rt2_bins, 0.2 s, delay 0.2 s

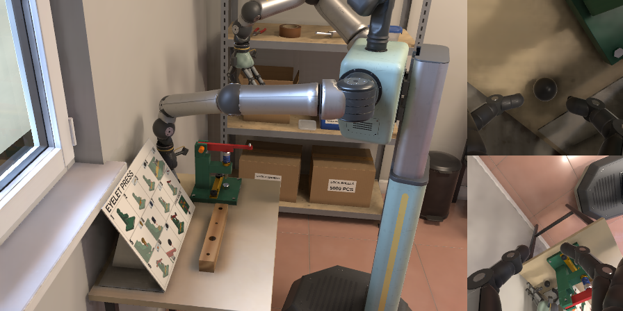R 558 -151 312, 0 0 -100, -96 28 0, 39, tips 0 -29 145, 23 102 129, 0 27 147, -23 102 129. L 691 237 40, 0 -1 -100, -86 51 0, 48, tips 0 34 129, 23 -103 129, 0 -32 130, -23 -103 129. Base. Camera -59 1522 944, 32 -83 -47, -93 -37 1

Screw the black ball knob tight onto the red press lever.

0 128 128 128 128 128 128 177 128 128 128 128 128 128 128 128 128 128 128 128 129 129 118 128 128 128 157 128 128 128 128 128 128 128 128 128 128 128 128 128 128 128
